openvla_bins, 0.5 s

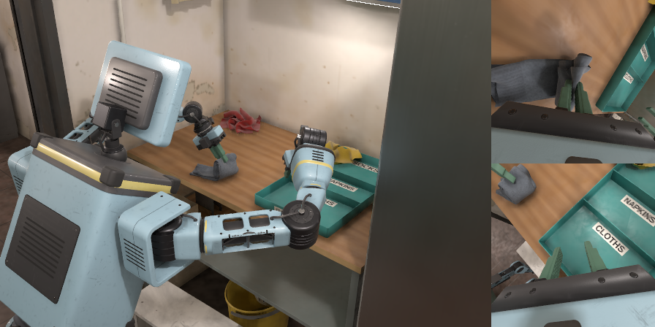R 159 30 1702, -16 47 87, 96 -12 25, 43. L -83 -15 1936, 51 82 28, 77 -28 -58, 8. Base. Camera 969, 0 -88 -47

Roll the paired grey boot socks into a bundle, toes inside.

128 128 128 128 128 128 100 104 137 141 97 132 88 11 128 128 128
